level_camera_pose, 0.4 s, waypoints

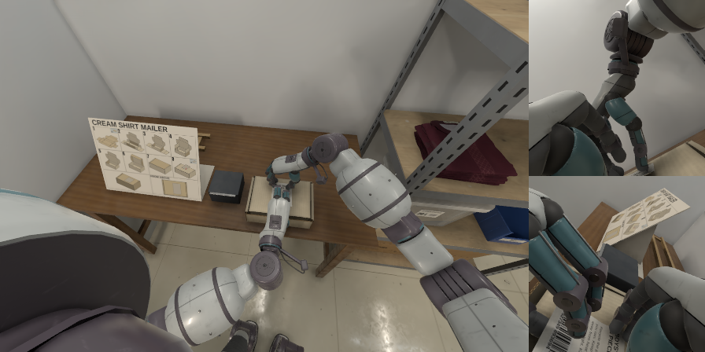R 66 657 446, -4 100 1, -95 -4 29, 33, tips 22 32 153, 30 85 154, 6 85 154. L 63 639 363, 13 64 76, -4 77 -64, 27, tips 21 -30 153, 30 -78 155, 6 -78 154. Base. Camera 755, 0 80 59, 100 0 0
R517664362496600501405496529033t500500500i500500500m500500500 L516660341513564576496577436027t500500500i500500500m500500500 B500500500

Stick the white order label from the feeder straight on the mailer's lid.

R517665362495600501405495529036t498497501i500499500m500499500 L514659331513564576496577436024t500497500
